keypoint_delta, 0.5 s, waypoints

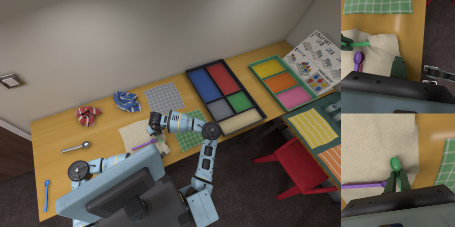R -48 1097 421, 0 100 0, 85 0 53, 13. L -18 1106 268, 38 84 38, 30 28 -91, 0. Base. Camera 1943, 4 89 46, 100 -4 0

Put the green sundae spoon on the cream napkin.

R496497509505501504495501498 L500503500502501495499499503
